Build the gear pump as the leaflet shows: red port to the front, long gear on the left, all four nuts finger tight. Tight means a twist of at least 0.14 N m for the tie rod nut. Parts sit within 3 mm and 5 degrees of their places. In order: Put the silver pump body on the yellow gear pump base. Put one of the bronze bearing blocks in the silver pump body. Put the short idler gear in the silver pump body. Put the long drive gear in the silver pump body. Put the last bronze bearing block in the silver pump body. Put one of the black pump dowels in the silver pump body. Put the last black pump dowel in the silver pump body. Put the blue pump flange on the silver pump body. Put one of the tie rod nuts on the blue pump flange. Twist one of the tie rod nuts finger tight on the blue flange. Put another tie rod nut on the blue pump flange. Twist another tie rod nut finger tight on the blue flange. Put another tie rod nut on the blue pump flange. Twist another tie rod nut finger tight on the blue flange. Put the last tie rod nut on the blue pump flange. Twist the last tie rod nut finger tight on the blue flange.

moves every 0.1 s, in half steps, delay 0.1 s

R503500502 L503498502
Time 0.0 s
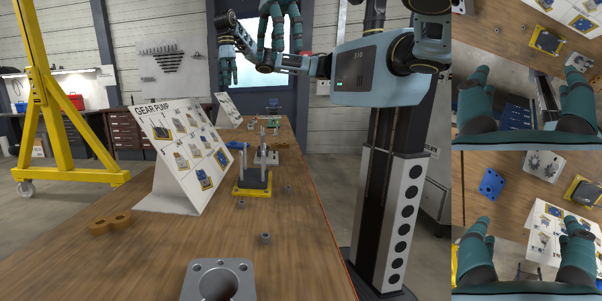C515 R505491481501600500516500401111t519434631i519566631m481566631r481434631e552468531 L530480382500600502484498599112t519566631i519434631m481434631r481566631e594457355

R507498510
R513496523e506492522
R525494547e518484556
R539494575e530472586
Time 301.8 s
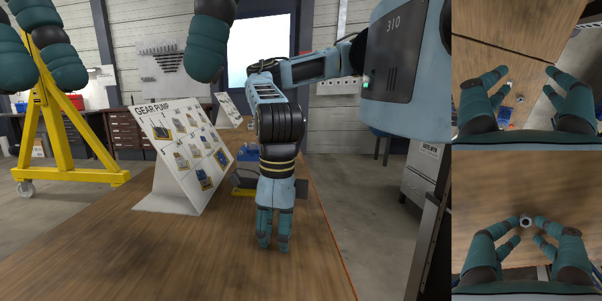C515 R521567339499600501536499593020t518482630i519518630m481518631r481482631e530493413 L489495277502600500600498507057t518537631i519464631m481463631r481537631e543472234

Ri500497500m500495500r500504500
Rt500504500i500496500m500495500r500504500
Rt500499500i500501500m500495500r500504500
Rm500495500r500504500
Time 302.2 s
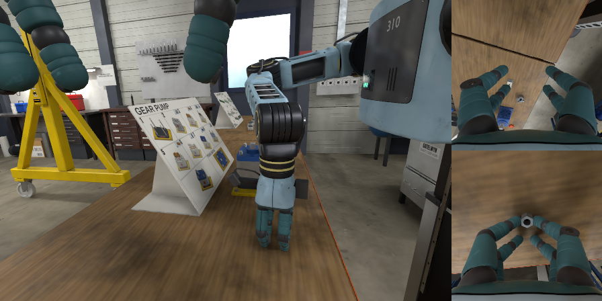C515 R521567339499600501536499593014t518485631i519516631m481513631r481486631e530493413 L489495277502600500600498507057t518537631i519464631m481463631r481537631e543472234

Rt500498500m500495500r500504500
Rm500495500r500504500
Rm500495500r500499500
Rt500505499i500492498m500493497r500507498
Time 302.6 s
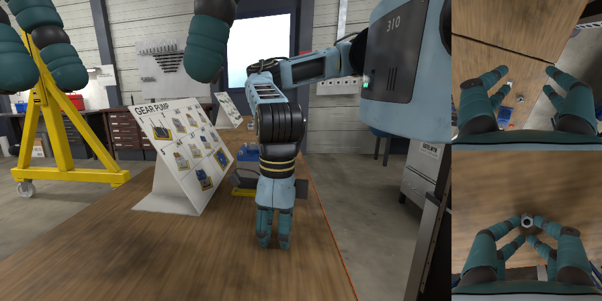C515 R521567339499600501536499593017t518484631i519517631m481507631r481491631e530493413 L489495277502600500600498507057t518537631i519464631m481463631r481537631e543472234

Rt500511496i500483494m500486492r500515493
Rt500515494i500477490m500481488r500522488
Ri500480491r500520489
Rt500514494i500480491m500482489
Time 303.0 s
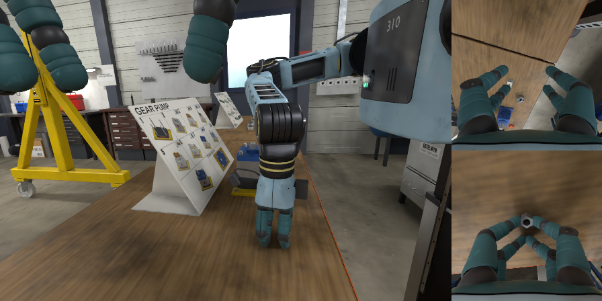C515 R521567339499600501536499593011t518486630i519514630m481504630r481493630e530493413 L489495277502600500600498507057t518537631i519464631m481463631r481537631e543472234

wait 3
R502498501
R502494501
R502488501
R502482501
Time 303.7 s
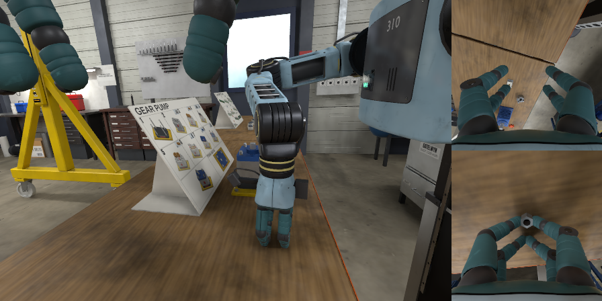C515 R521567339499600501536500593011t518487630i519514630m481504630r481493630e530493413 L489495277502600500600498507057t518537631i519464631m481463631r481537631e543472234

R502478501
R502478501
R503480502
hold
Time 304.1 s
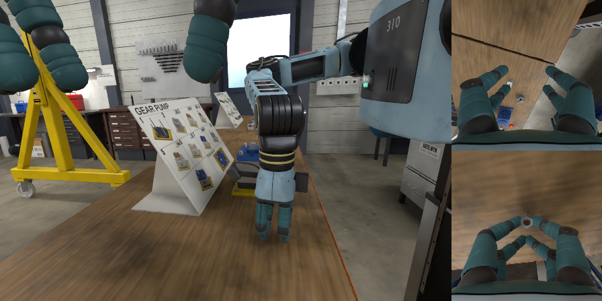C515 R521563339499600501536500593011t518487630i519514630m481504630r481493630e529492413 L489495277502600500600498507057t518537631i519464631m481463631r481537631e543472234

hold
hold
hold
R497490513500512500500
R494478531500528500500
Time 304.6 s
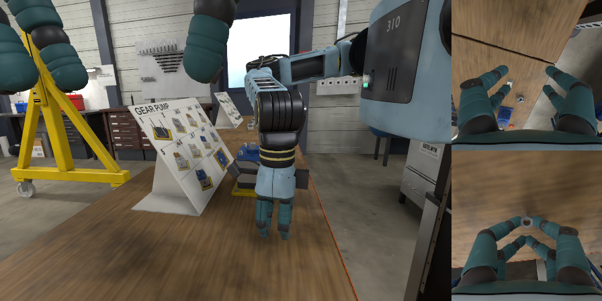C515 R521562339499600501536500593011t518487630i519514630m481504630r481493630e529491413 L489495277502600500600498507057t518537631i519464631m481463631r481537631e543472234

R489460557500550500500
R485446582500570500500
R480438598500584500500
R478434604500590500500
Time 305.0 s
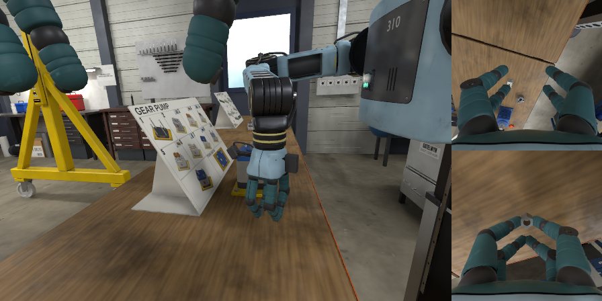C515 R519556349499600501562500578011t518487630i519514630m481504630r481493630e530488422 L489495277502600500600498507057t518537631i519464631m481463631r481537631e543472234

R476434605500592500500
R474436603501592498500
R473438605501592498500
R473438608501590498500
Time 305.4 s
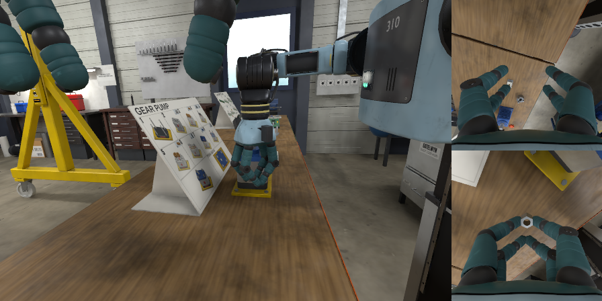C515 R514545367499600500593501536011t518487630i519514630m481504630r481493630e534483438 L489495277502600500600498507057t518537631i519464631m481463631r481537631e543472234

R477436613501584498500e551462579
R478436614501578498500e554464574
R479442607501576498500
R480452593501578498500
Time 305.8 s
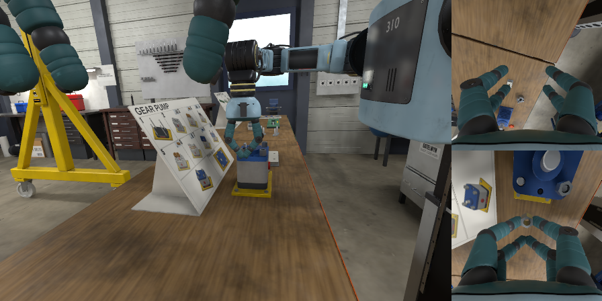C515 R510534385500600500599500488011t518487630i519514630m481504630r481493630e543477452 L489495277502600500600498507057t518537631i519464631m481463631r481537631e543472234

R485468566503568500500
R490486543503556500500
R495504519502534501500
R498518509
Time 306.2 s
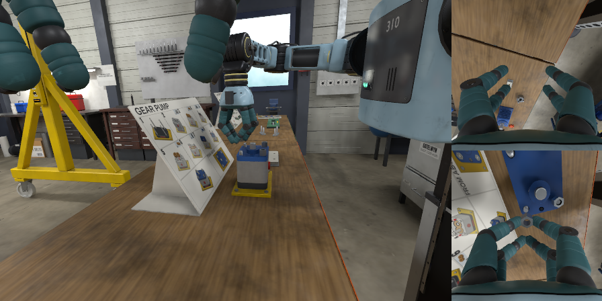C515 R508530396500600501588500452011t518487630i519514630m481504630r481493630e549475459 L489495277502600500600498507057t518537631i519464631m481463631r481537631e543472234

R500526503
R503526502
R503518502
R503508502500500500500
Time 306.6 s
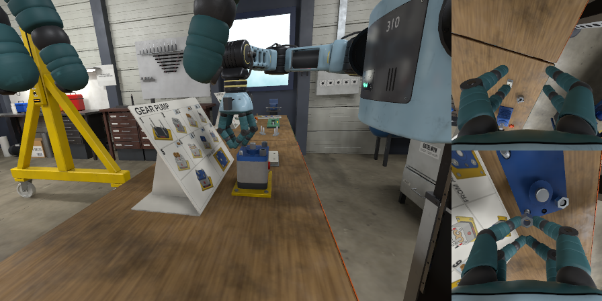C515 R508534396500600501586500448011t518487630i519514630m481504630r481493630e549476460 L489495277502600500600498507057t518537631i519464631m481463631r481537631e543472234

hold
Rt500513495i500479490
hold
hold
hold
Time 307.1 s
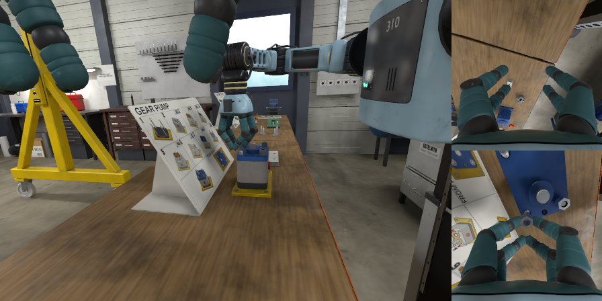C515 R508534397500600501586500448011t518487630i519514630m481504630r481493630e549477460 L489495277502600500600498507057t518537631i519464631m481463631r481537631e543472234

R502506501
R502512501
R500518503
R500520503
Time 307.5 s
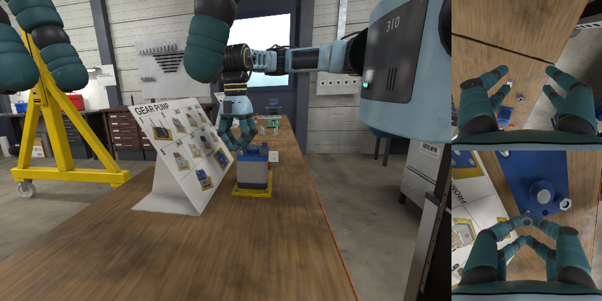C515 R507535397500600501586500448011t518487630i519514630m481504630r481493630e549477460 L489495277502600500600498507057t518537631i519464631m481463631r481537631e543472234

R500518503
R502516501
hold
hold
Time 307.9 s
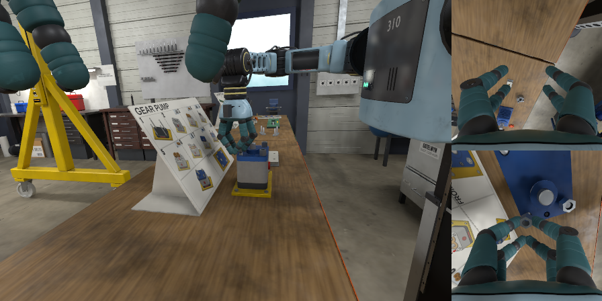C515 R507538397500600501586500448011t518486630i519513629m481504630r481493630e549478460 L489495277502600500600498507057t518537631i519464631m481463631r481537631e543472234

hold
Ri500482492
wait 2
R502504504
R502498504
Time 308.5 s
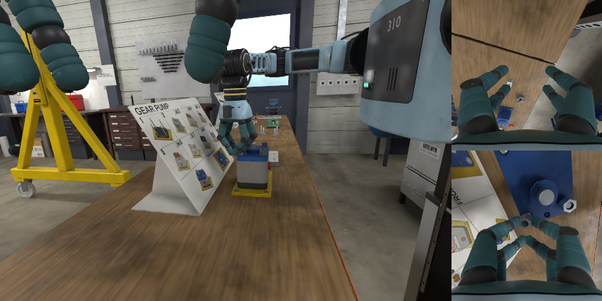C515 R507538397501600501586500448011t518486630i519513629m481504630r481493630e549479460 L489495277502600500600498507057t518537631i519464631m481463631r481537631e543472234

R502494504
R503490502
R504490501
R504490501
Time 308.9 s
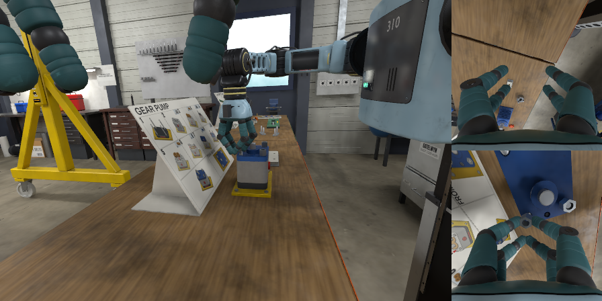C515 R507537397501600501586500448011t518486630i519514630m481504630r481493630e549478460 L489495277502600500600498507057t518537631i519464631m481463631r481537631e543472234

hold
hold
hold
hold
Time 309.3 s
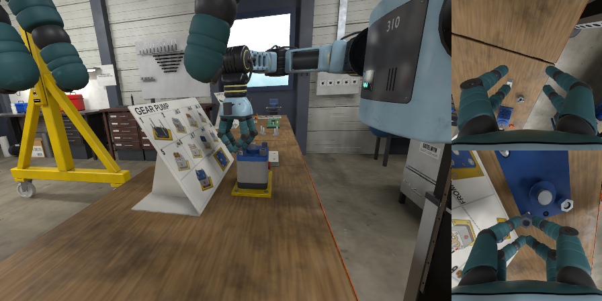C515 R507536397500600501586500448011t518486630i519514630m481504630r481493630e549478460 L489495277502600500600498507057t518537631i519464631m481463631r481537631e543472234

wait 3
R507500500
R509502502
hold
hold
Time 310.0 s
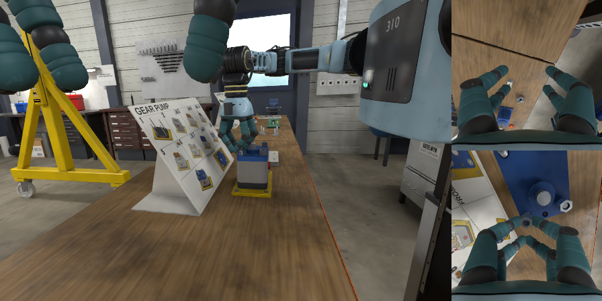C515 R508536397500600501586500448011t518486630i519514630m481504630r481493630e550478460 L489495277502600500600498507057t518537631i519464631m481463631r481537631e543472234

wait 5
R503500500
R501502498
hold
hold
R502500501
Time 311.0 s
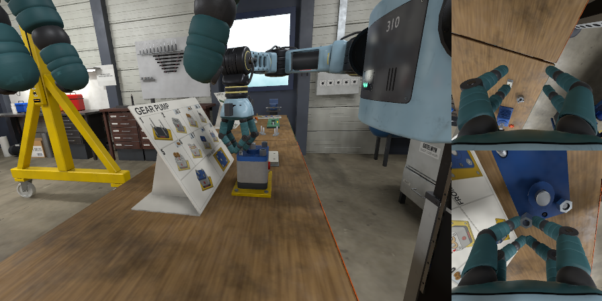C515 R508537397500600501586500448011t518486630i519514630m481504630r481493630e550478460 L489495277502600500600498507057t518537631i519464631m481463631r481537631e543472234

hold
hold
hold
R502500501
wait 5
R502500504
hold
hold
hold
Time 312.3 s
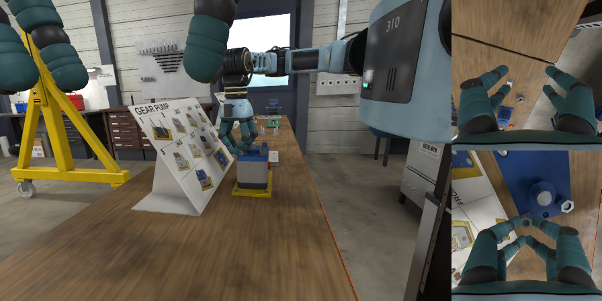C515 R508537397500600501586500448011t518486630i519514630m481504630r481493630e550478460 L489495277502600500600498507057t518537631i519464631m481463631r481537631e543472234

R503502502
R503504502
hold
R503504502
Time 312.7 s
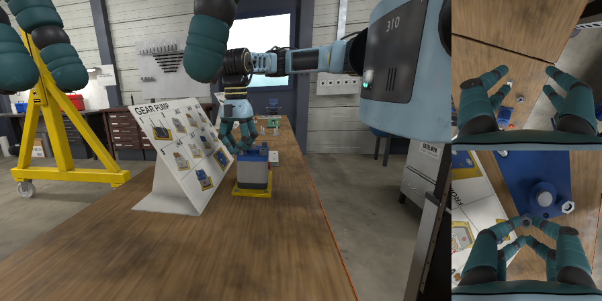C515 R508538397500600501586500448011t518486630i519514630m481504630r481493630e550479460 L489495277502600500600498507057t518537631i519464631m481463631r481537631e543472234

R503504502
R503506502
hold
hold
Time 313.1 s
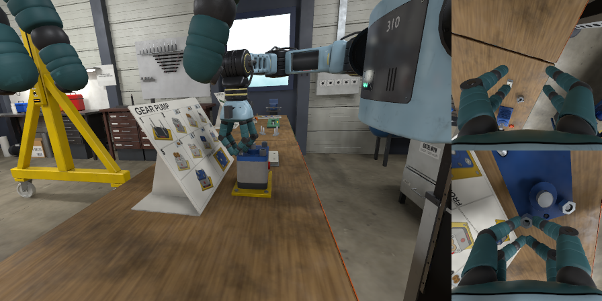C515 R508538397500600501586500448011t518487630i519514630m481504630r481493630e550479460 L489495277502600500600498507057t518537631i519464631m481463631r481537631e543472234

hold
Ri500479490
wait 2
R501500506500520500500
R498500509500542500500
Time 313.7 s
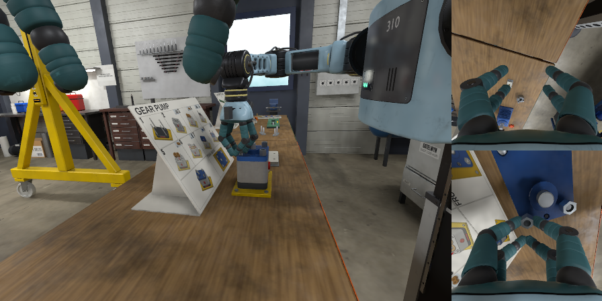C515 R508539397500600501585500448011t518487630i519515630m481504630r481493630e550479460 L489495277502600500600498507057t518537631i519464631m481463631r481537631e543472234

R496498512500570500500
R495498514500588500500
R498498516500598500500e503492502
R499498517500600500500
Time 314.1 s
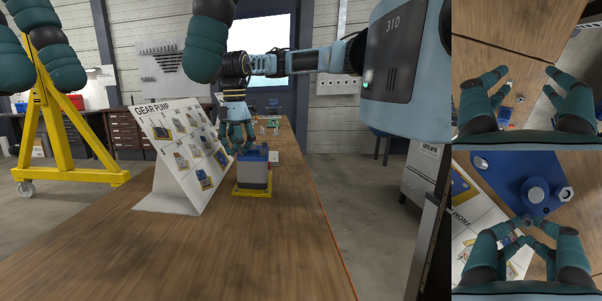C515 R507539398501600501559500419011t518487630i519515630m481504630r481493630e550479461 L489495277502600500600498507057t518537631i519464631m481463631r481537631e543472234

R501498516500590500500
R502500514500574500500
R503500510500548500500
hold
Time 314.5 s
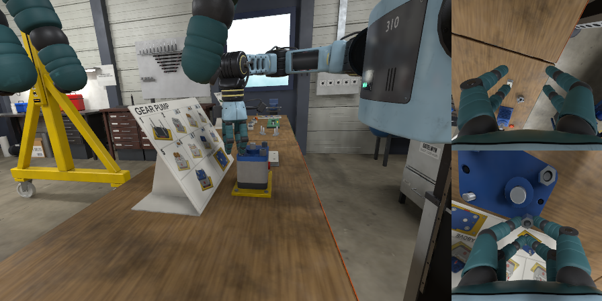C515 R506539400501600501513501401011t518487630i519515630m481504630r481493630e551478461 L489495277502600500600498507057t518537631i519464631m481463631r481537631e543472234

hold
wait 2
Rt500506497i500489495m500491495r500510495
Rt499500500i500501500m500499500r500499500
Rt500498500i500502500m500502500r500498500
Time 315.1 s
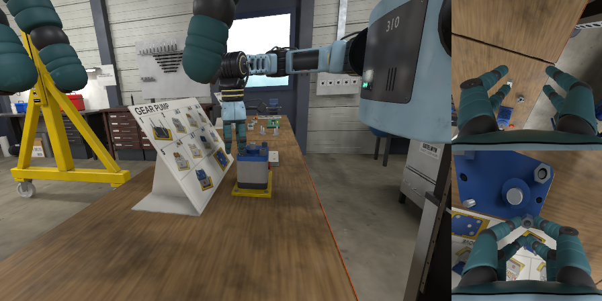C515 R506539400501600501507501400011t518487630i519515630m481504630r481493630e551479461 L489495277502600500600498507057t518537631i519464631m481463631r481537631e543472234

Rt500496500i500504500m500504500r500496500
Rt501495500i500504500m500505500r500496500
hold
Rt500499500i500501500m500510500r500493500
